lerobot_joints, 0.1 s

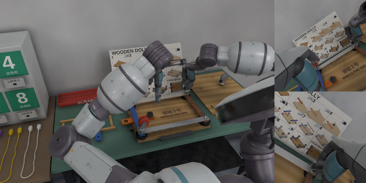R joints 137 47 -98 105 64 -69 64, 833 -163 109, 0 0 -100, 100 0 0, 21, tips 22 37 153, 29 79 154, 6 79 154. L joints 107 33 -45 122 52 -115 62, 688 86 212, 0 0 -100, -100 0 0, 119, tips 21 14 152, 30 -130 154, 6 -130 154. Torso joints 274. Base. Camera -89 341 771, 80 -19 -57, -25 -97 -3
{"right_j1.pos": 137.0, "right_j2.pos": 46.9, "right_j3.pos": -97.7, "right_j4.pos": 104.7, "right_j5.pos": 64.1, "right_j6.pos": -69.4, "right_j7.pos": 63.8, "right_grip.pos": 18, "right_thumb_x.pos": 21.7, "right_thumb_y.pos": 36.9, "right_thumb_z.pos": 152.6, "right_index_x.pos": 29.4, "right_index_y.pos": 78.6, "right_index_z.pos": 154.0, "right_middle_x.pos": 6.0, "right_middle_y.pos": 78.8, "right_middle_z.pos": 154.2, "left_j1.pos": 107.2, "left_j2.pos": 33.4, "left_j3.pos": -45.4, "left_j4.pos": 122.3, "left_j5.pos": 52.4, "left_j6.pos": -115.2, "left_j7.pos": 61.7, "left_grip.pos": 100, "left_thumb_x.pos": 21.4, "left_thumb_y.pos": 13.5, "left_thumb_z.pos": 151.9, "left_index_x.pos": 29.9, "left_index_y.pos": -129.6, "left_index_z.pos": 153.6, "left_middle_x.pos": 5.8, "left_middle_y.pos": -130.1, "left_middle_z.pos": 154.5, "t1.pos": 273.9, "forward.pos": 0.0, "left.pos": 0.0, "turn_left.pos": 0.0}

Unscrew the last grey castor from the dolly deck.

{"right_j1.pos": 136.5, "right_j2.pos": 47.8, "right_j3.pos": -97.0, "right_j4.pos": 104.1, "right_j5.pos": 66.4, "right_j6.pos": -66.1, "right_j7.pos": 56.6, "right_grip.pos": 5, "right_thumb_x.pos": 23.7, "right_thumb_y.pos": 62.2, "right_thumb_z.pos": 143.8, "right_index_x.pos": 29.0, "right_index_y.pos": 62.5, "right_index_z.pos": 148.8, "right_middle_x.pos": 6.5, "right_middle_y.pos": 69.8, "right_middle_z.pos": 151.0, "left_j1.pos": 107.2, "left_j2.pos": 33.3, "left_j3.pos": -45.4, "left_j4.pos": 122.3, "left_j5.pos": 52.4, "left_j6.pos": -115.3, "left_j7.pos": 61.7, "left_grip.pos": 100, "left_thumb_x.pos": 21.4, "left_thumb_y.pos": 13.5, "left_thumb_z.pos": 151.9, "left_index_x.pos": 29.9, "left_index_y.pos": -129.6, "left_index_z.pos": 153.6, "left_middle_x.pos": 5.8, "left_middle_y.pos": -130.1, "left_middle_z.pos": 154.5, "t1.pos": 273.9, "forward.pos": 0.1, "left.pos": -0.2, "turn_left.pos": 0.0}
